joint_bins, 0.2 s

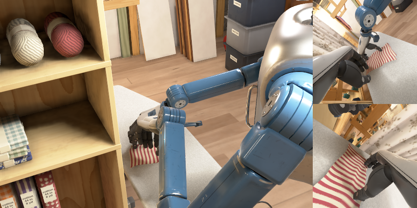R joints 15 48 -40 102 28 -47 12, 669 -320 900, 9 -15 -98, 88 47 1, 119, tips 22 -3 177, 30 137 178, 5 137 178, -18 138 172, -39 136 151. L joints 28 15 -62 113 13 -72 18, 565 -147 1030, 17 1 -99, -64 76 -10, 24, tips 21 -44 176, 30 -89 178, 5 -89 178, -17 -90 173, -39 -92 155. Torso joints 641. Camera 85 985 2028, 32 -78 -54, -93 -36 -5

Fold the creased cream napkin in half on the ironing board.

129 128 129 126 128 128 129 223 128 128 127 128 128 128 128 128 128 128 128 128 128 128 128 128 128 128 128 128 128 128 44 128 128 128 128 128 128 128 128 128 128 128 128 128 128 128 128
